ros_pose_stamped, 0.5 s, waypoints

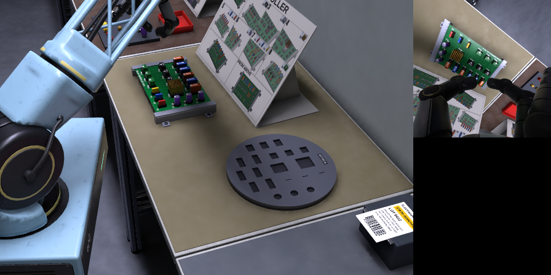R 247 730 174, -1 0 -100, -75 67 1, 18, tips 0 -22 157, 30 125 157, 0 20 160, -30 124 157. Camera 346 -684 919, 2 79 -62, 100 -3 0
pose: {position: {x: 0.2474, y: 0.7302, z: 0.1744}, orientation: {x: 0.408, y: -0.913, z: -0.003, w: 0.006}}
gripper: {position: 0.0183}
thumb: {thumb_x: 0.0000, thumb_y: -0.0219, thumb_z: 0.1574}
index: {index_x: 0.0303, index_y: 0.1246, index_z: 0.1571}
middle: {middle_x: 0.0000, middle_y: 0.0197, middle_z: 0.1597}
ring: {ring_x: -0.0303, ring_y: 0.1243, ring_z: 0.1571}

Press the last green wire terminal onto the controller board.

pose: {position: {x: 0.2933, y: 0.6835, z: 0.1805}, orientation: {x: 0.156, y: -0.988, z: 0.001, w: 0.002}}
gripper: {position: 0.0182}
thumb: {thumb_x: 0.0000, thumb_y: -0.0214, thumb_z: 0.1575}
index: {index_x: 0.0303, index_y: 0.1247, index_z: 0.1575}
middle: {middle_x: 0.0000, middle_y: 0.0198, middle_z: 0.1596}
ring: {ring_x: -0.0303, ring_y: 0.1238, ring_z: 0.1576}
